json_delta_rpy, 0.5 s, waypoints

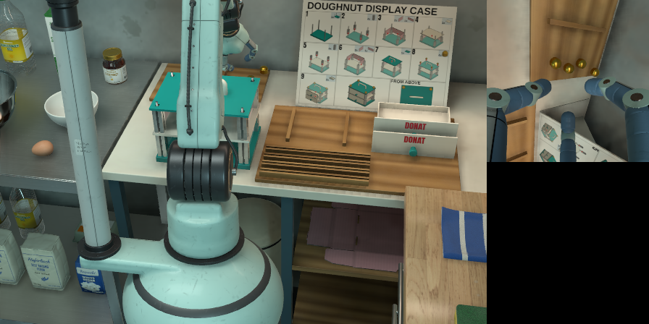R 597 46 164, 51 -1 -86, 80 -37 47, 44, tips 0 -30 146, 26 15 147, -26 15 147. Base. Camera -1022 -283 1088, 77 15 -61, 17 -99 -3

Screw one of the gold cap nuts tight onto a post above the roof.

{"arm": {"position": {"x": 40.3, "y": -10.1, "z": -112.5}, "rotation": {"roll": -0.1, "pitch": 17.5, "yaw": -0.1}, "thumb": {"thumb_x": 0.0, "thumb_y": 0.4, "thumb_z": 0.0}, "index": {"index_x": 0.1, "index_y": 0.2, "index_z": -0.1}, "middle": {"middle_x": -0.1, "middle_y": 0.2, "middle_z": -0.1}}, "base": {"forward": -0.2, "left": 0.0, "turn_left": 0.0}}
